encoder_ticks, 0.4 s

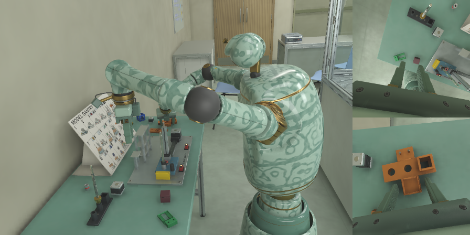R joints 110 51 -121 83 -137 90 91, 585 -461 12, 9 -46 -88, -98 -20 0, 60. L joints 145 45 -117 83 -104 121 2, 546 312 299, 1 0 -100, 18 -98 0, 28. Torso joints 214. Base. Camera 234 1140 704, 17 -91 -37, -99 -15 -8
3302,2628,673,2995,492,3077,3079,60,3703,2564,721,2996,862,3422,2071,28,214,0,0,2048

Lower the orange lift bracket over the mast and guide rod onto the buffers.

3302,2626,673,2994,493,3079,3079,29,3703,2564,721,2996,862,3422,2071,28,214,0,0,2048
